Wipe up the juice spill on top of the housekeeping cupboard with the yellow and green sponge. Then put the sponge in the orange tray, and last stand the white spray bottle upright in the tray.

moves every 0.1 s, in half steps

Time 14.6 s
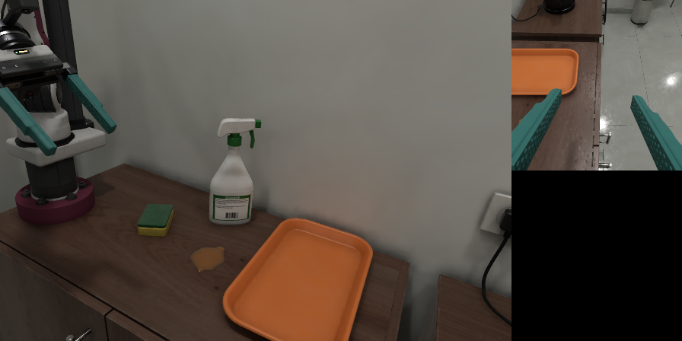C526 R445547357571562465450507413080

hold
R504506507499494501500
R510514518499482501500
R516522526499472504500
R518528533497468506500
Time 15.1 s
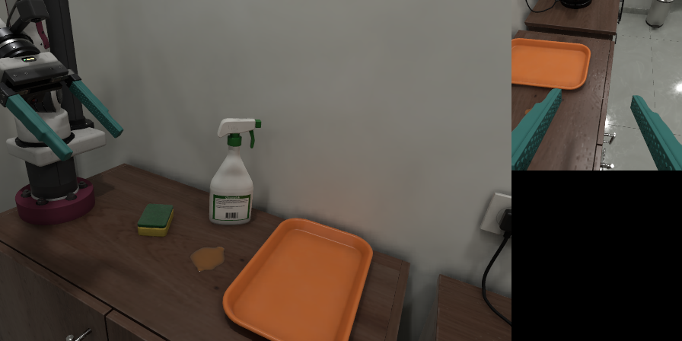C526 R448550361573563474463505407080

R519530538497464506500
R520530540497462503500
R518532542499462501500
R514534543499462501500
R511532544497464503500
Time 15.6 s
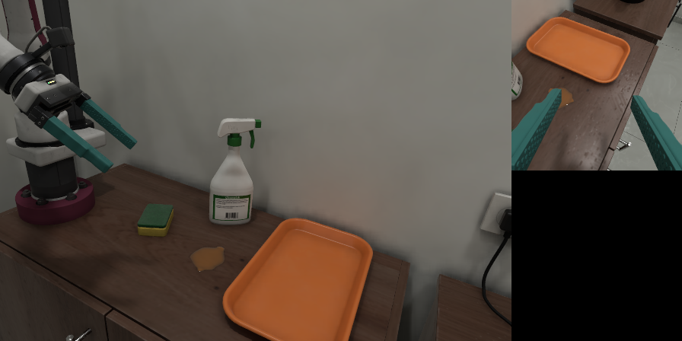C526 R452559372576564498496502400080

R511532544499462501500
R511534544500462503500
R510534545500462503500
R507532545499462501500
R505534544500462500500
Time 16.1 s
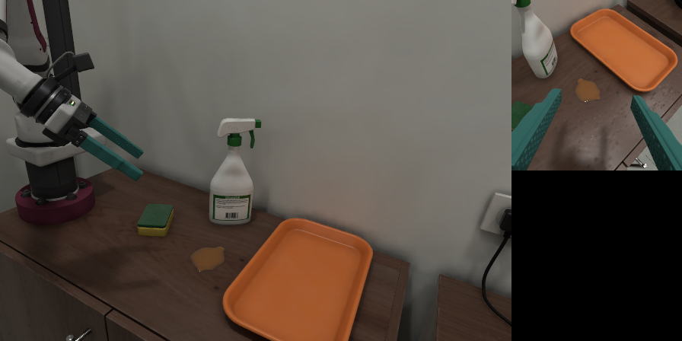C526 R455567384571566523531500405080

R504534542499462501500
R501534542499464501500
R500534541499464501500
R498534540499462501500
R497534541499462501500
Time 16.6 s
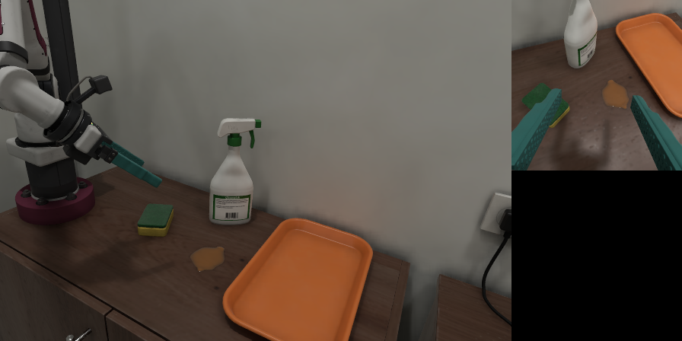C526 R455577395559567545561499421080

R495536540499462501500
R494536538499464501500
R494536538497464503500
R493536537497462503500
R492536534497462503500
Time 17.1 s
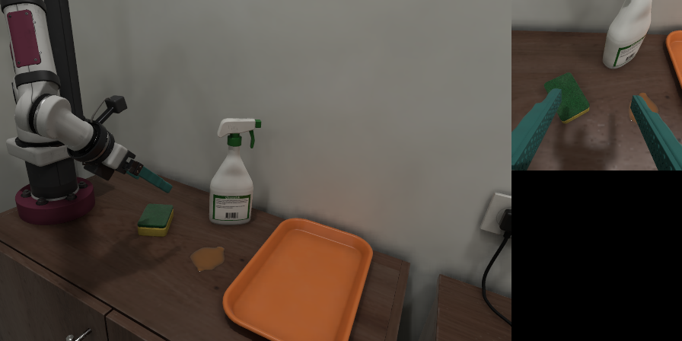C526 R453587405539569561585500447080

R491534533496464502500
R491536533496464502500
R490536531496464502500
R488536530496464502500
R489536529496464502500
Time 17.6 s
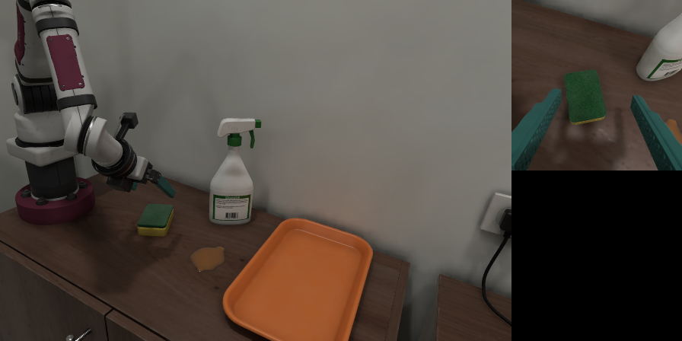C526 R451596414516572568598499478080

R489538526494464503500
R491538524494468500500
R492538523494474500500
R493528516497484500500
R497514506
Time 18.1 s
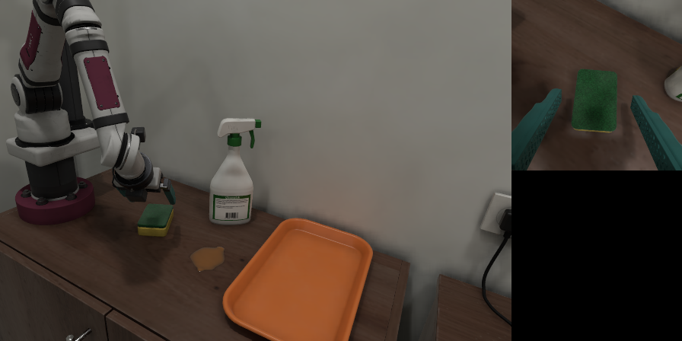C526 R449605419499574567600500501080

hold
R500500500500500500500
hold
R500510506
R500530511
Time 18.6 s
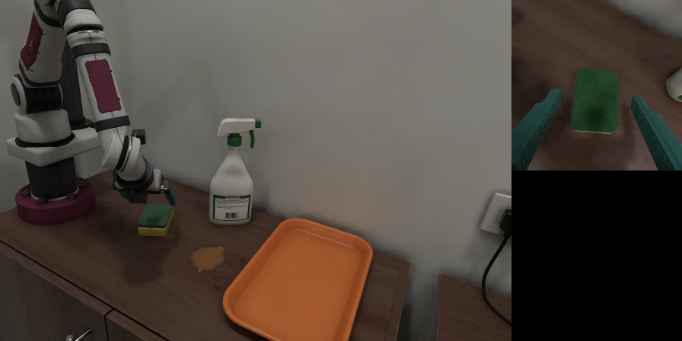C526 R449607420499574567600500501080

R500544517
R501552520
R499548518
R500538514
R500528508
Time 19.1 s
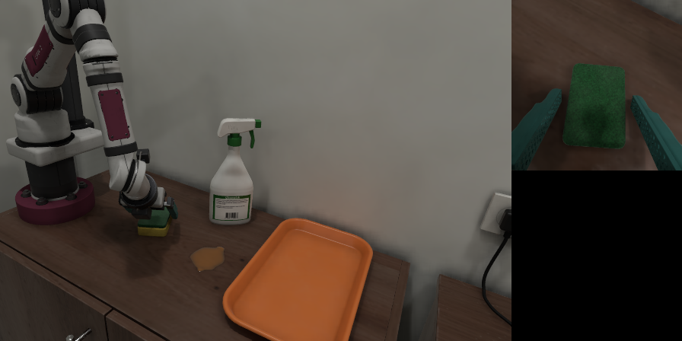C526 R449619425499574567600500501080

R499520507497500500497
R500512506
R502508504500500500500
R501504501500500500497
hold
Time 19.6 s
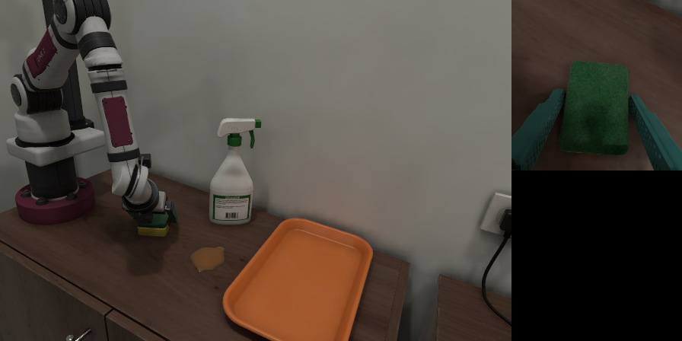C526 R449622426499574567600500502074

R500500500500500500497
hold
R500500500500500500497
hold
R500500500500500500497
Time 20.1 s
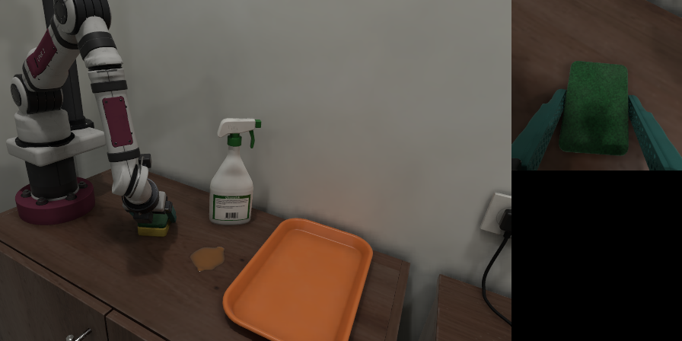C526 R449622426499574567600500502065

hold
R500500500500500500497
hold
R500500500500500500497
hold
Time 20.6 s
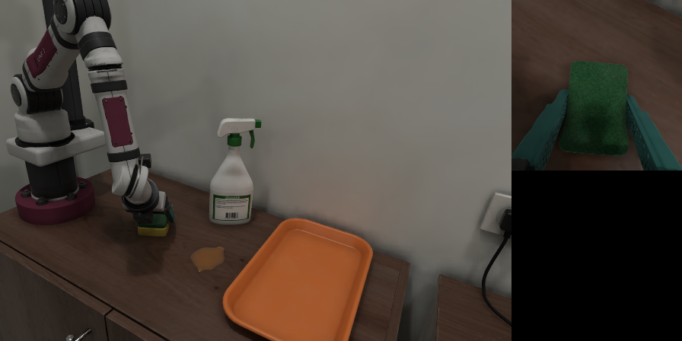C526 R449622426499574567600500502060

R500500500500500500497
R508492497500506500500
R524480492500512500497
R539476485500520500500
R552480475500528500497
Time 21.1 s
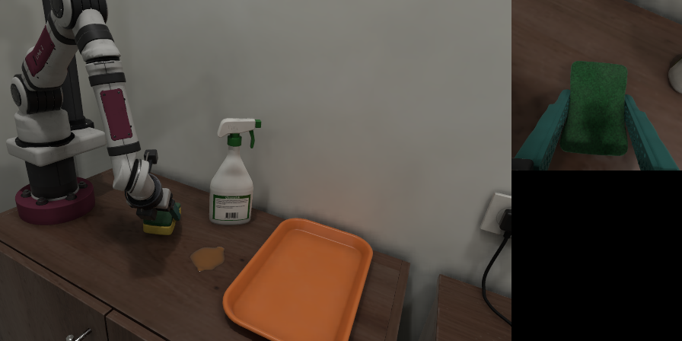C526 R455618423506575566600501490055

R560486469501534499500
R566490468501536499500
R571494468499536499497
R574500468499536499500
R575508467499536499500
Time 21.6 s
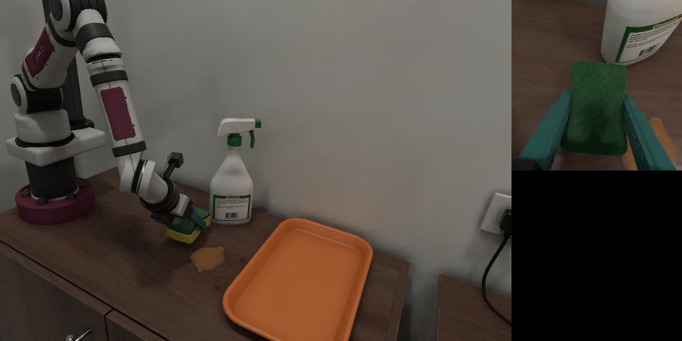C526 R473616415526575561592501460053

R577516463500536497500
R576520472500534497500
R568522490499530499500
R552520503499524499500
R531516508499514499500
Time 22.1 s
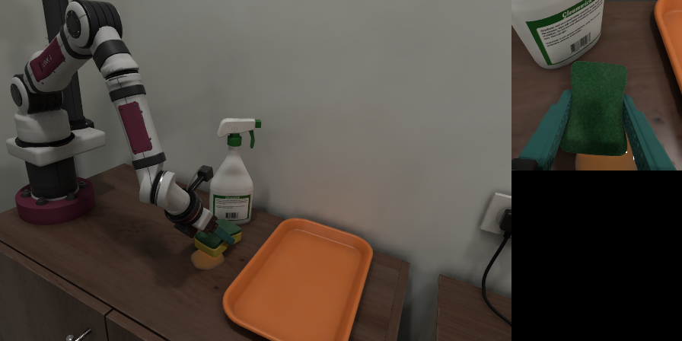C526 R490621411541574553579500438053

R513512507499508499500
R504506504
hold
hold
R497502500
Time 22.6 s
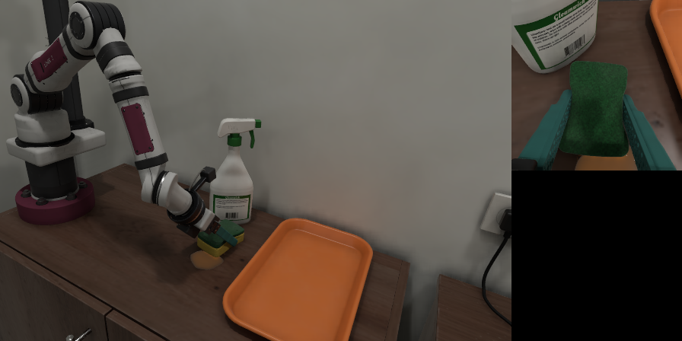C526 R491622412543574551577500436053

R488502489
R478504474
R468504461
R463502457
R461502454
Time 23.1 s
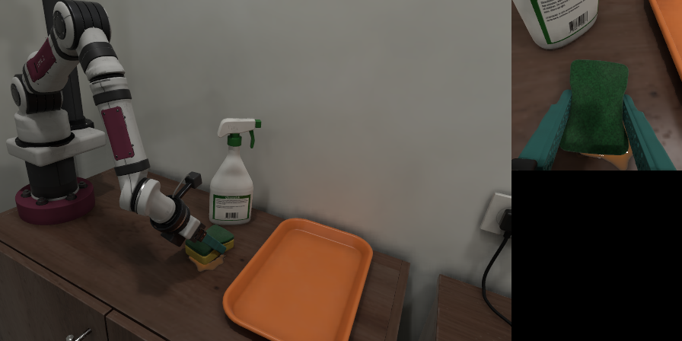C526 R484622404543574552577499436053

R460502452
R460502452
R462502453
R473504450
R490504452
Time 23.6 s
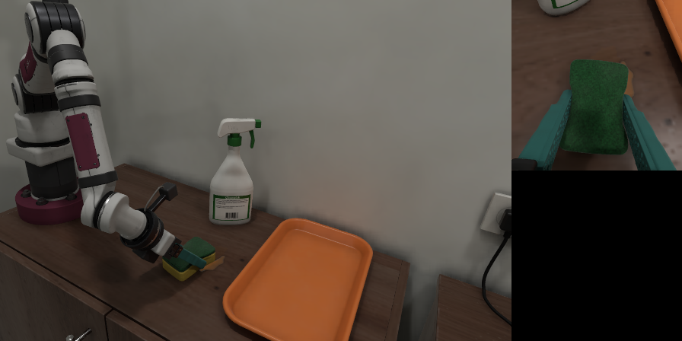C526 R476622391543574552577500436053

R518502470
R538502492
R546502516
R545502537500500500500
R542502548
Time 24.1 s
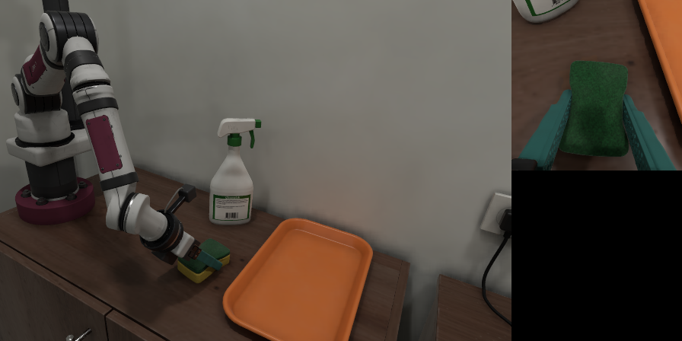C526 R485622393542574552577500437053

R540502551
R538502550
R540500548
R540498548
R537490546
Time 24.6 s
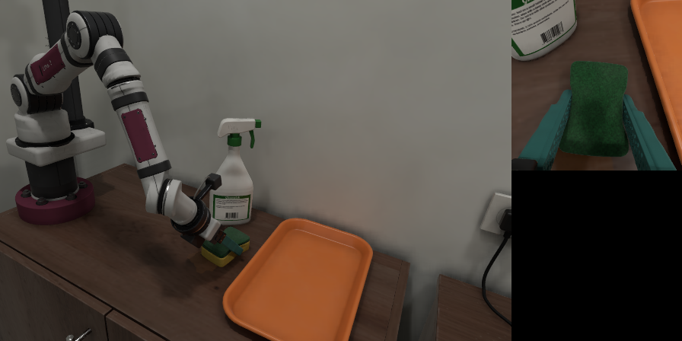C526 R495622405542575552577500437053

R531472535
R523454519
R523448508
R526450502
R525454499
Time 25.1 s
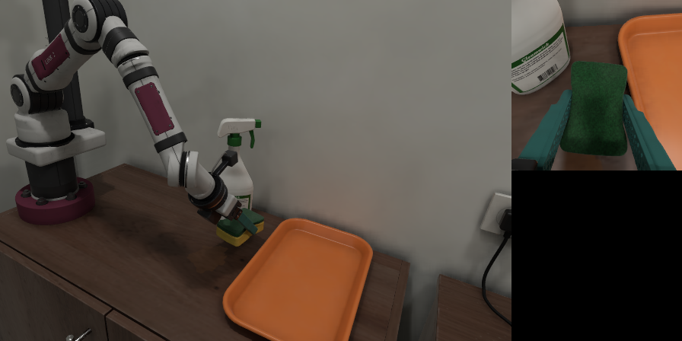C526 R502610409542575552577500437053

R524462498
R516478498
hold
hold
hold
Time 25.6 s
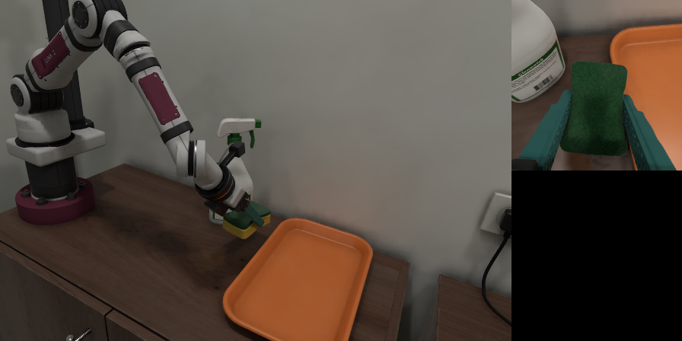C526 R505606409542574552577500437053

R524500495500506500500
R551500490500512500500
R572500485500518500500
R587502483499522499500
R596508483499526499500
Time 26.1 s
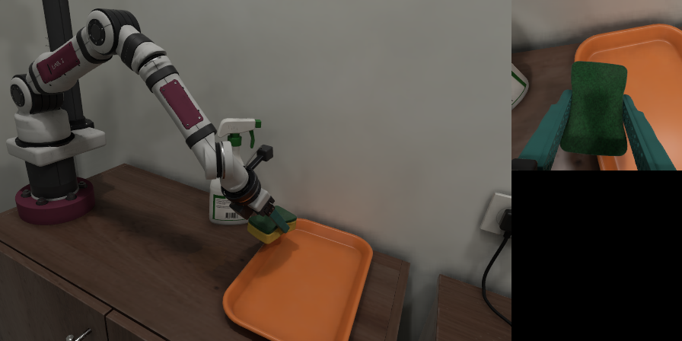C526 R521607406548575546568501427053

R597516485500528497500
R589530488500528497500
R575542491498524496500
R549548497498518496500
R524546501500512497500
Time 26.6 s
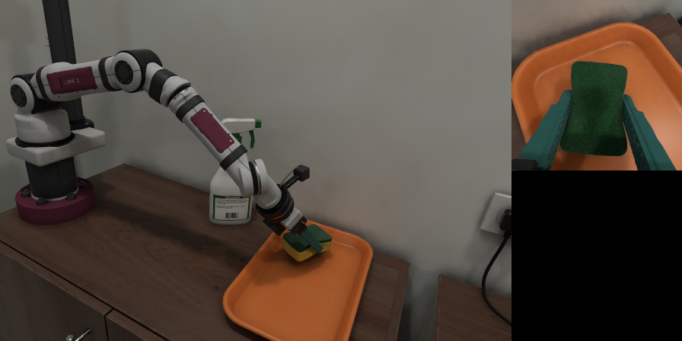C526 R539617404557574536553500415053

R510534501
R503524500499504499525
R500512500
R500504500
hold
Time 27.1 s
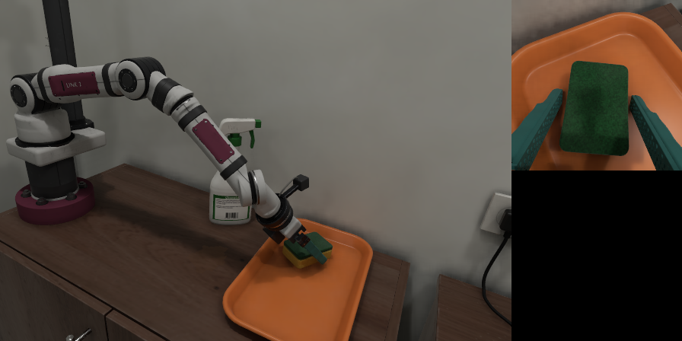C526 R540621404558574534551500414078

hold
hold
hold
hold
R496482499
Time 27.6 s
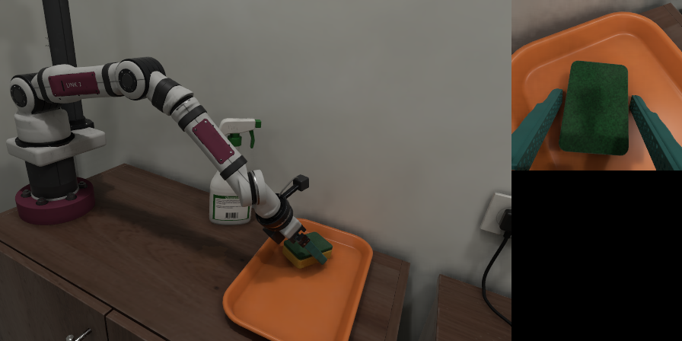C526 R540621404558574534551500414078

R490460496
R484434496501502501500
R479414499501504501482
R469404504501506501500
R462402508503510500500
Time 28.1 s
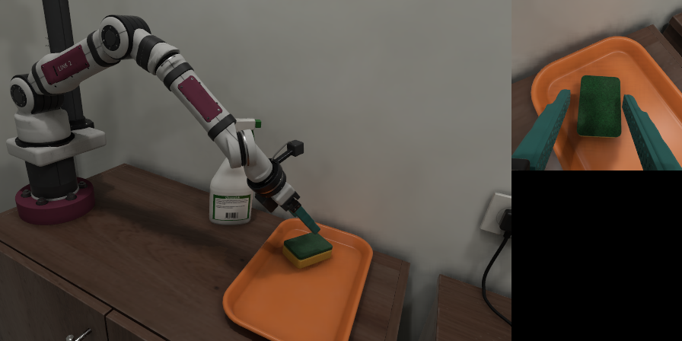C526 R534600404560574532547500412060

R459404511503510500500
R457404514503510500500
R452406515503510500500
R451408517500510500500
R447412518500510500500
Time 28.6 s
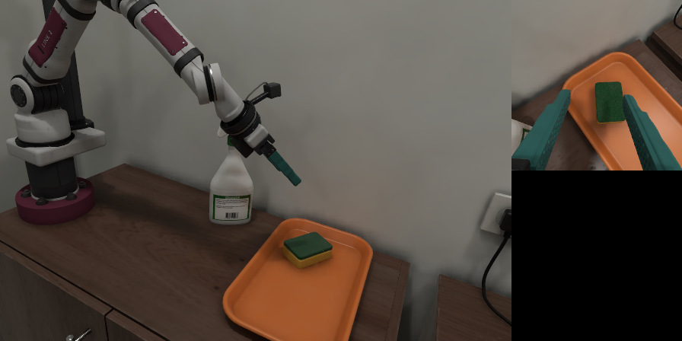C526 R521575407564572525537500407060

R444414521503512500500
R438418524503512500500
R433422530501512499500
R430430536500512500500
R426438540500510500500
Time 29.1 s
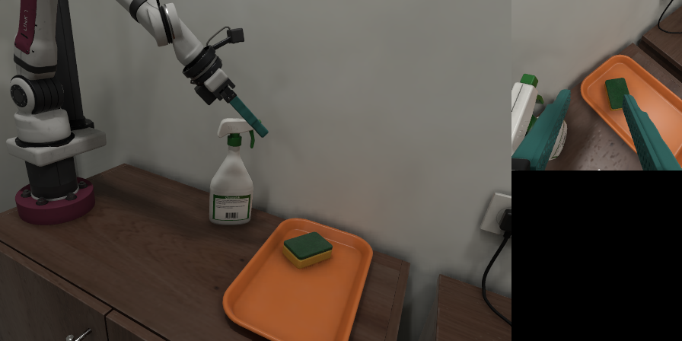C526 R504554415568571518525499403060

R423452546501510499500
R421464555501510499500
R421480560500508500500
R424494563501506501500
R442506555
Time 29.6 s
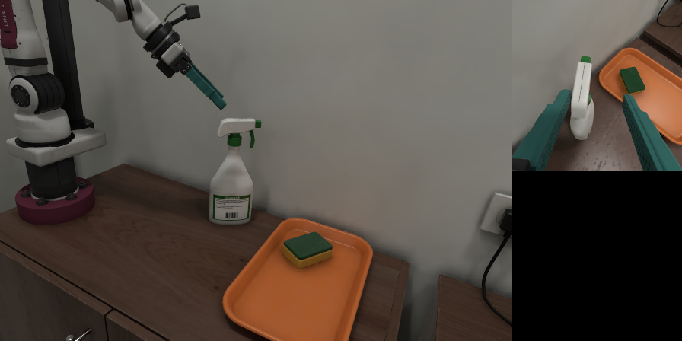C526 R484548429571569512517499401060

R463514542501502501500
R481510523501500501500
R495504509
hold
hold
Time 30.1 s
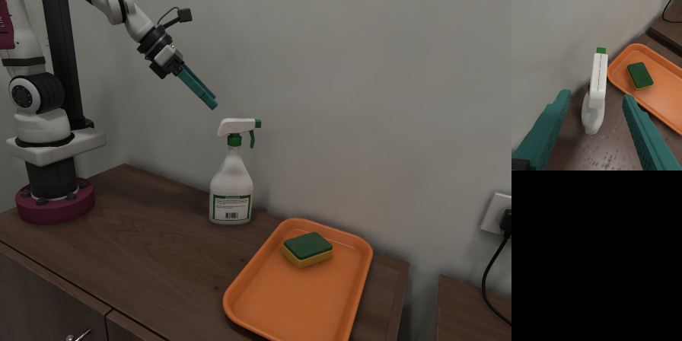C526 R480550433571569512517500401060

R521518504500502500500
R543536507500506500500
R550546509
R550546509
R544542506
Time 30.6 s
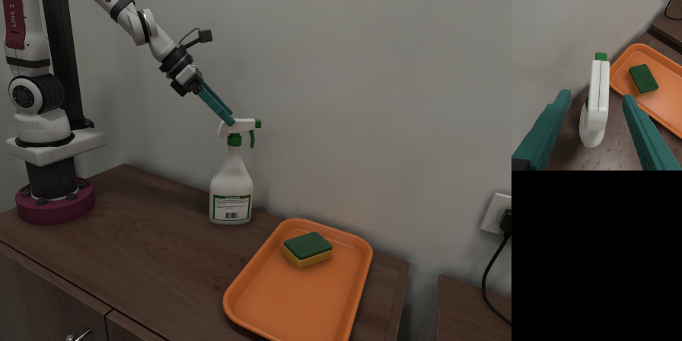C526 R491560435571570510514500401060

R537534505
R528526505
R521520504
R513510501
hold
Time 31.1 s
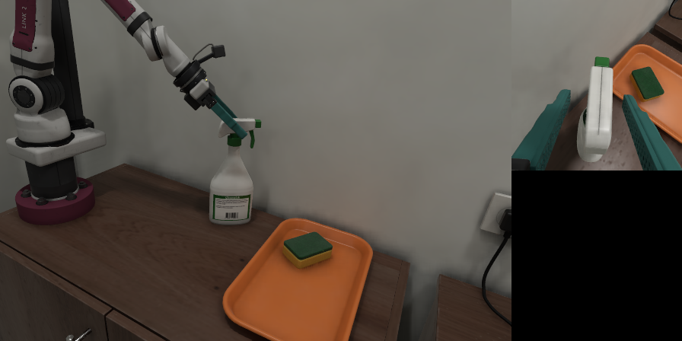C526 R497565436571570510514500401060

R500500500500502500500
R500500500500502500460
R500500500500500500460
R500498500500500500460
R500500500500500500460
